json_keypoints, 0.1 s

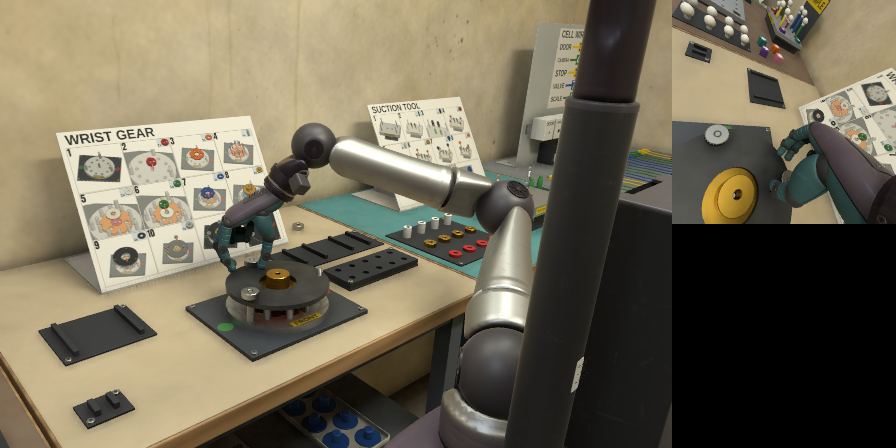R 525 78 925, 0 0 -100, 60 80 0, 35, tips 14 20 125, 23 70 125, 6 70 125, -10 40 66, -21 39 59. Base. Camera -242 605 1338, 68 -65 -34, -68 -73 5
{"arm": {"points": [525.0, 78.4, 1045.4, 508.7, 56.1, 925.4, 541.6, 100.3, 925.4], "thumb": [14.0, 20.2, 124.5], "index": [23.5, 70.4, 125.3], "middle": [6.0, 70.1, 125.0], "ring": [-10.0, 40.4, 66.1], "little": [-21.1, 39.1, 59.4]}, "base": [0.0, 0.0, 0.000]}

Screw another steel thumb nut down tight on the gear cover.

{"arm": {"points": [534.5, 59.3, 1045.0, 519.4, 39.5, 925.0, 549.3, 79.3, 925.0], "thumb": [18.0, 24.2, 124.5], "index": [23.5, 70.6, 125.4], "middle": [5.8, 70.5, 124.9], "ring": [-10.1, 40.3, 65.8], "little": [-20.8, 39.1, 59.5]}, "base": [-0.2, 0.3, 0.001]}
